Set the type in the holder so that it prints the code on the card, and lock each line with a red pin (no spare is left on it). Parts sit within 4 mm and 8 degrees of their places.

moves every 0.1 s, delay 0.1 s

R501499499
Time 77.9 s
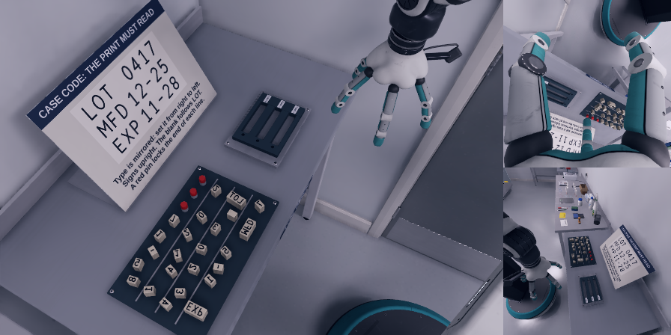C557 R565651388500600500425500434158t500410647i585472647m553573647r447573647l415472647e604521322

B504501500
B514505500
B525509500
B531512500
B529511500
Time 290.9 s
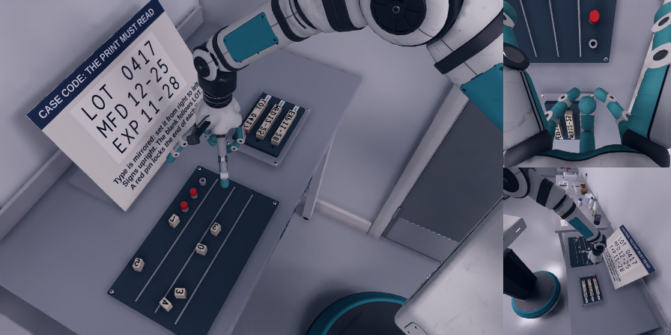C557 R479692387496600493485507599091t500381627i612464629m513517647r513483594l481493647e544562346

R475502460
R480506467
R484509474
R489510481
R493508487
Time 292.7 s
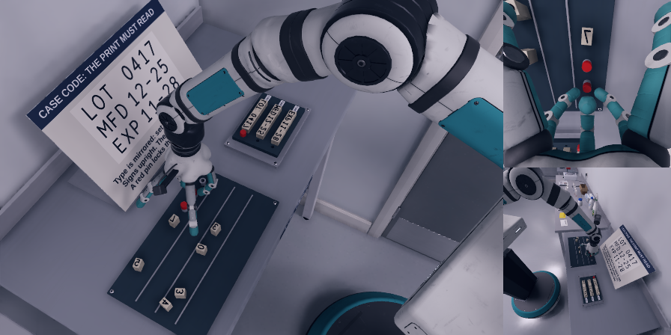C557 R467704369496600492486507599091t500381627i612464629m513517647r513483594l481493647e535570339

R501504499
R501501500
hold
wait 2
Rm495493500l508503500
hold
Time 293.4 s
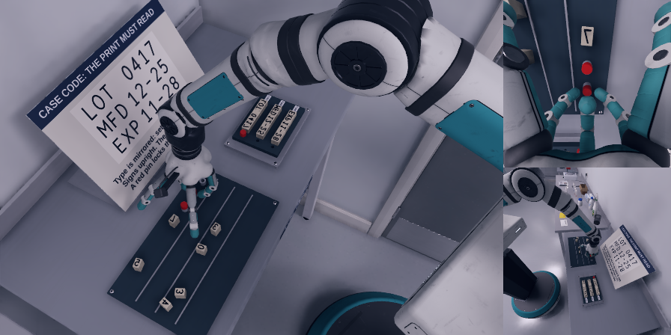C557 R467705369496600492486507599090t500381627i612464629m512516647r513483594l482494647e534571339

Rm495494500
Rm497496499
Rm495495498l506502498
Rm493493496l508504496
Rm491491495l511505495
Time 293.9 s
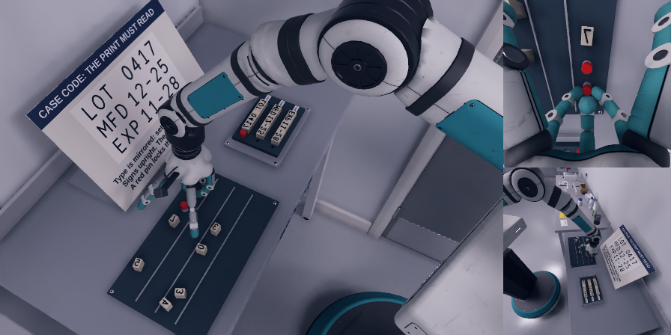C557 R467705369496600493486507599087t500381627i612464629m509511648r513483594l486495648e534571339

Rm490490493l512506493
Rm488489491l514507491
Rm488490491
hold
hold
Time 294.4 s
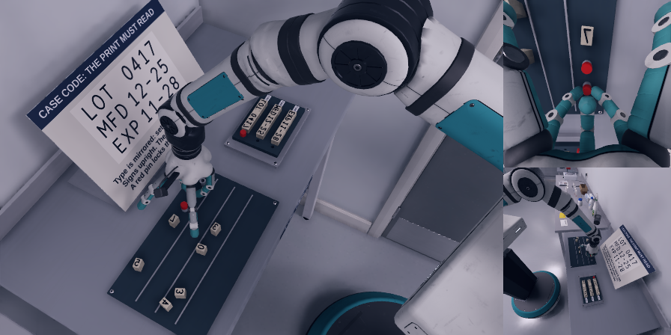C557 R467705369496600493486507599086t500381627i612464629m509511648r513483594l487495648e534571339

R502493499
R502487500
R503479501
R507476504
R513477512
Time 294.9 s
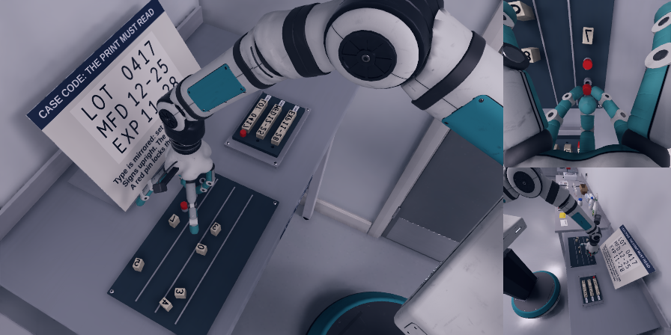C557 R468697369496600493486507599086t500381627i612464629m509511648r513483594l487495648e537565338

R521482521
R531488530
R539493537
R543497541
R543499543
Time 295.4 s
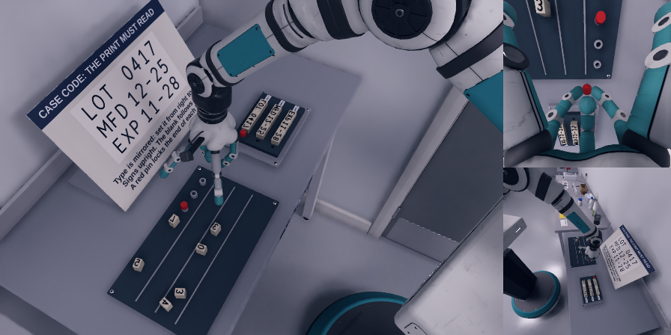C557 R484692386496600492486507599086t500381627i612464629m509511648r513483594l487495647e546559346

R540501540
R536502536
R531506529
R525509524
R518511517
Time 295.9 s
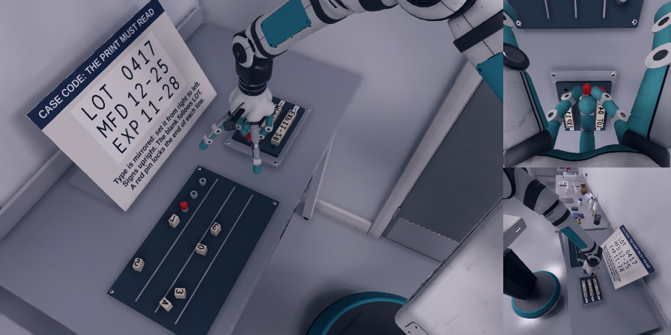C557 R502695404496600492486507599086t500381627i612464629m508511648r513483594l487495647e554560356

R512510511
R506507505
R503504502
R502502500
R501501500
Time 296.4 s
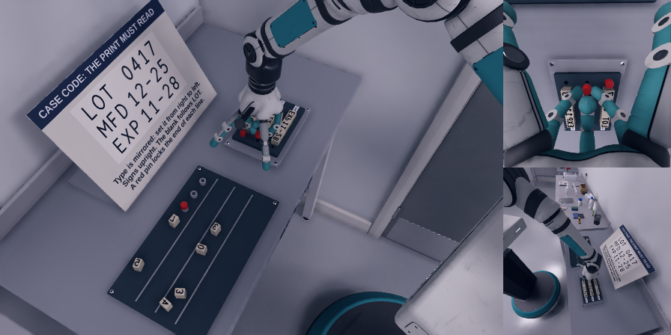C557 R505699407496600492486507599086t500381627i612464629m508511648r513483594l487495647e555563359

R501500500
hold
hold
R501501500
R501502500
R501503500
